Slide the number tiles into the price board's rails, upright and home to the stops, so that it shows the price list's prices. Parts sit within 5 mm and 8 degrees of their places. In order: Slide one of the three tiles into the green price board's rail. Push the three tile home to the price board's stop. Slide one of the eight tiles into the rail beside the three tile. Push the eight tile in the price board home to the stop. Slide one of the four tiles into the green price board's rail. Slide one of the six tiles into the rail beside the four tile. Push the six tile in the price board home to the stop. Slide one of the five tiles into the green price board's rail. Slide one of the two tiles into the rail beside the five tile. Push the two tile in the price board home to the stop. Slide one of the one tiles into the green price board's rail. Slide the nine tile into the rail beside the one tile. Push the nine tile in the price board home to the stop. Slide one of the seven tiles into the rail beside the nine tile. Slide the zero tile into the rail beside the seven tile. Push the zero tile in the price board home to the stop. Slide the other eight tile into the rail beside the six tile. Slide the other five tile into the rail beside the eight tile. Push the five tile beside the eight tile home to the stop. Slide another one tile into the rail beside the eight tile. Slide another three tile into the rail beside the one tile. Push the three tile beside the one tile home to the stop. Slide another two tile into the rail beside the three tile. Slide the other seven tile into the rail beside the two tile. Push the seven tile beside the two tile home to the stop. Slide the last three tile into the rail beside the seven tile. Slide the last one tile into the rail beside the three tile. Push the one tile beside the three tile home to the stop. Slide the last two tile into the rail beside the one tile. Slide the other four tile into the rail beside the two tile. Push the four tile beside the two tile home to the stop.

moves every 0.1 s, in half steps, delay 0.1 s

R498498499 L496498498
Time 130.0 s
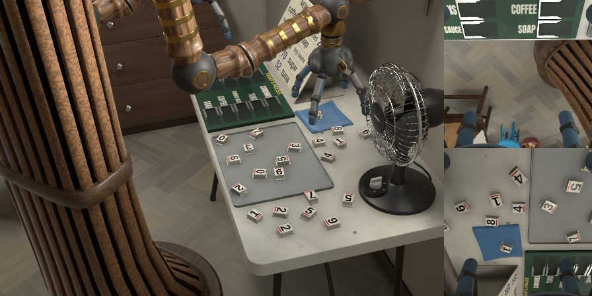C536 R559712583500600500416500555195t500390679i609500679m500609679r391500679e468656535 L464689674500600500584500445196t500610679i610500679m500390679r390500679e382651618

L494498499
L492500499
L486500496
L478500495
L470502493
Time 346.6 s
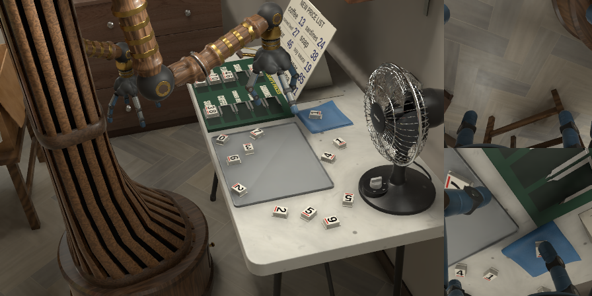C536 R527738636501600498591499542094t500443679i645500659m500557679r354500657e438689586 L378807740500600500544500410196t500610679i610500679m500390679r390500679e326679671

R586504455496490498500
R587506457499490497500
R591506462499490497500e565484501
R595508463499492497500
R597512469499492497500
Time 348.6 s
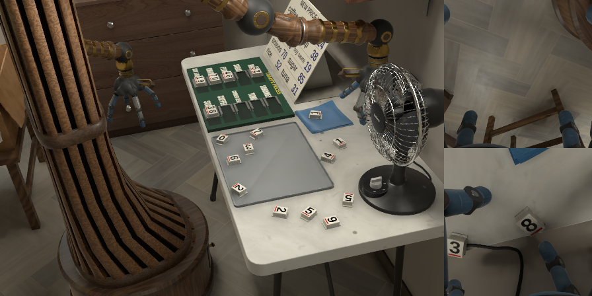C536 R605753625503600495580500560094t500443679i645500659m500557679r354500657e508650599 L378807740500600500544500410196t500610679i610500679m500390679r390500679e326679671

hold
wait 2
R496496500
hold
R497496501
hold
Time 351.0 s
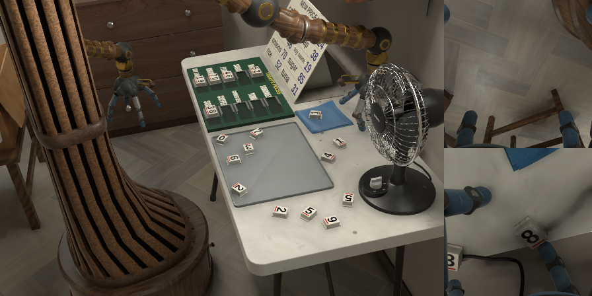C536 R605759624503600496581500559094t500443679i645500659m500557679r354500657e511645601 L378807740500600500544500410196t500610679i610500679m500390679r390500679e326679671

Rt500512500m500489500
Rt500512500m500489500
Rt500512500m500489500
Rt500512500m500489500
Rm500488500
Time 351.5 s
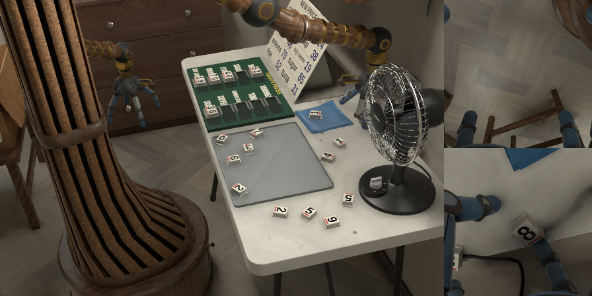C536 R605759624503600495581500559059t500462679i645500659m500541679r354500657e511645601 L378807740500600500544500410196t500610679i610500679m500390679r390500679e326679671

Rt500506500m500494500
Rm500495500
Rt500506498m500492497r501500501
Rt500517491i497500502m500475488r505500504
Rt500526485i493500506m500464478r507500506
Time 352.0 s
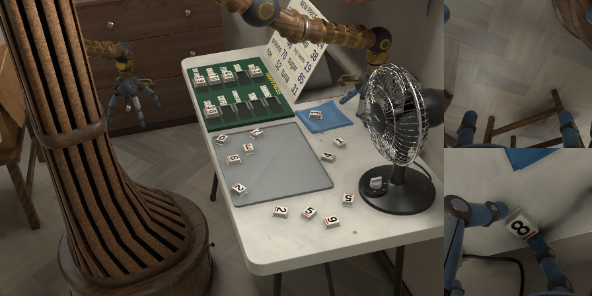C536 R605759624503600495581500559037t500472678i645500659m500529677r354500658e511645601 L378807740500600500544500410196t500610679i610500679m500390679r390500679e326679671

Rt500518490i489500509m500476486r508500506
Rt500519489i491500507m499472483r508500506
Rt500524485i493500505m499464476r508500506
R496492500t500525484m499463474r508500505
R494486499i497500502r508500505
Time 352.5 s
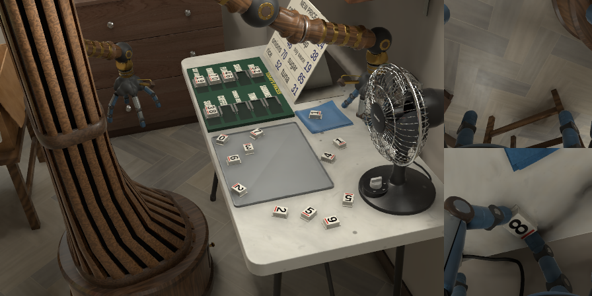C536 R605759624503600495581500559030t500476676i632500669m501525676r365500666e511645601 L378807740500600500544500410196t500610679i610500679m500390679r390500679e326679671

R492480499i498500501m498462474r508500505
R490476498i498500501r508500505
R484474497i498500501m498462473r509500505
R469482495i496500502r508500504
R453486492
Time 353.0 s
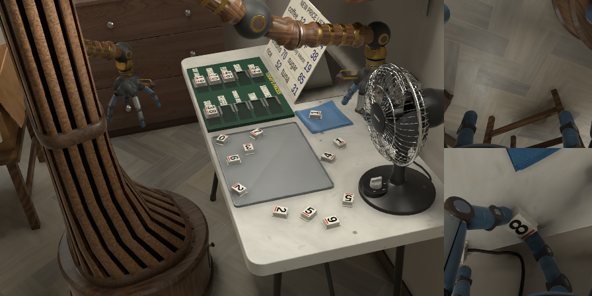C536 R602753624504600496581500559029t500477676i627500672m501525676r378500674e502657597 L378807740500600500544500410196t500610679i610500679m500390679r390500679e326679671

R437484490t500524485i496500502r505500502
R422482488500498500500i496500502
R409480488499494502500
R399480490499490502500i496500502
R396482493499486502500
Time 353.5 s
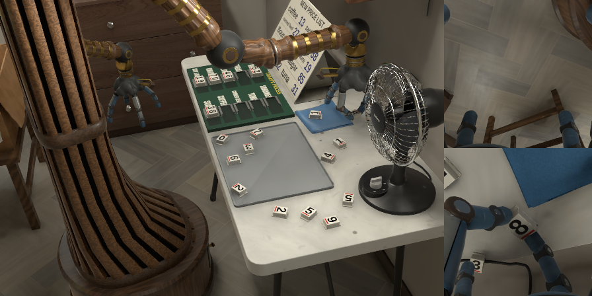C536 R585749622504600496579499561029t500477676i622500675m501525676r384500677e483672591 L378807740500600500544500410196t500610679i610500679m500390679r390500679e326679671

R397482496498482504500
R396482502498476504500i497500501
R396484507498470504500
R397486509498466505500
R405488513499464506500i498500501
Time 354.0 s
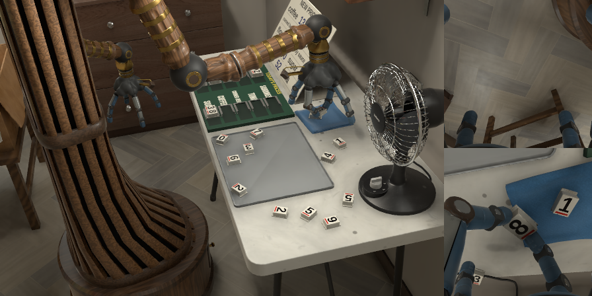C536 R554743622505600496563500578029t500477676i617500677m501525676r384500677e452686586 L378807740500600500544500410196t500610679i610500679m500390679r390500679e326679671

R417490516500464504500
R428492519498464504500
R435494517498464504500
R442494518500464504500
R445494520501464503500
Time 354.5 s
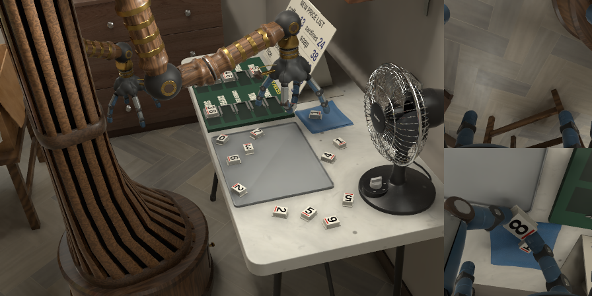C536 R535740626504600497536502593029t500477676i616500677m501525676r384500677e439688585 L378807740500600500544500410196t500610679i610500679m500390679r390500679e326679671

R449496521499464502500t500524486m498461472
R451496522499464502500
R453496523501464503500
R457496523501464503500
R459498523499464502500
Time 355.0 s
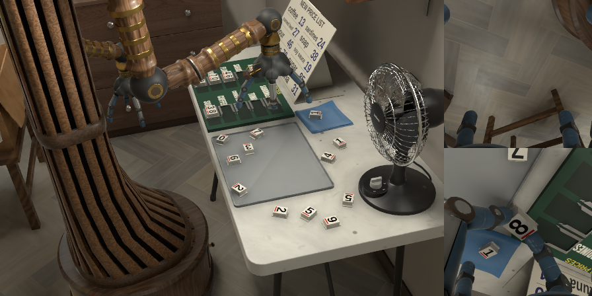C536 R519739633503600498498502600029t500477676i616500677m500525676r384500677e428689584 L378807740500600500544500410196t500610679i610500679m500390679r390500679e326679671

R462500527499464502500
R466500527501464503500
R467498525501466503500
R467498525502466501500
R470498528502464501500
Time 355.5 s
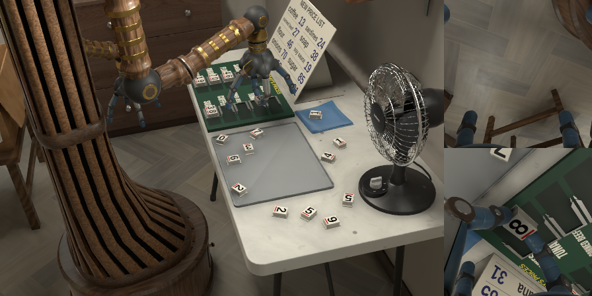C536 R511739640501600499467502594029t500477676i616500677m500525676r384500677e425689583 L378807740500600500544500410196t500610679i610500679m500390679r390500679e326679671

R473498532502464501500
R475500533502464501500
R475502531502464501500
R477500532502464501500
R479500532502464501500
